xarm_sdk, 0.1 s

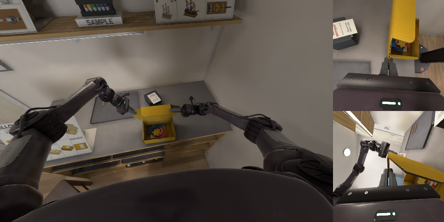R 544 -105 1014, 11 99 3, 32 -1 -95, 3. L 587 139 980, -7 -53 -84, -100 1 8, 3. Base. Head -9 54. Camera 130 -11 1605, 57 -9 -82, -15 -99 0
right.set_servo_cartesian([544.1, -105.3, 1013.5, -88.3, -18.6, -6.6])
right.set_gripper_position(20)
left.set_servo_cartesian([587.2, 139.0, 980.1, 174.5, -32.0, -87.6])
left.set_gripper_position(20)
base.move(0.0, 0.0, 0.0)
head.move(-8.6, 54.4)

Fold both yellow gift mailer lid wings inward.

right.set_servo_cartesian([545.8, -105.7, 1008.1, -86.9, -26.6, -7.1])
right.set_gripper_position(31)
left.set_servo_cartesian([586.4, 138.9, 979.9, 174.2, -31.7, -87.3])
left.set_gripper_position(31)
base.move(-0.2, -0.1, 0.0)
